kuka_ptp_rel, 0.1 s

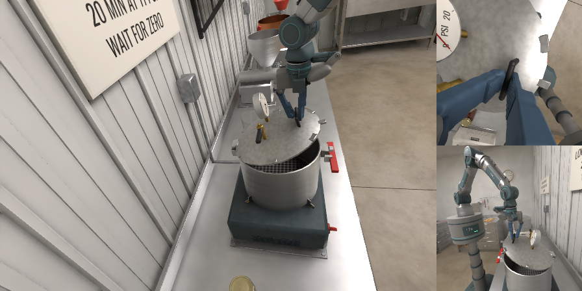R joints -13 49 90 0 40 -122, 629 138 432, 1 0 -100, -71 -71 0, 9. Torso joints 480. Camera 184 603 846, 74 -30 -61, -51 -84 -20

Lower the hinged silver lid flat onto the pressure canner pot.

PTP_REL {A1 0.28, A2 0.79, A3 0.89, A4 -0.01, A5 -1.69, A6 -0.28}
GRIP(0.1)
